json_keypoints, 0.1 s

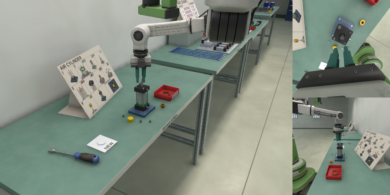R 811 -99 197, 1 0 -100, -59 -80 0, 19. Base. Camera -52 676 684, 65 -61 -45, -68 -73 1
{"arm": {"points": [810.4, -98.8, 317.4, 822.9, -83.4, 197.4, 799.6, -114.8, 197.4]}, "base": [0.0, 0.0, 0.000]}

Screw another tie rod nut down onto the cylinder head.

{"arm": {"points": [795.3, -84.0, 299.0, 800.0, -65.5, 178.9, 790.2, -103.4, 179.1]}, "base": [0.0, 0.1, 0.000]}
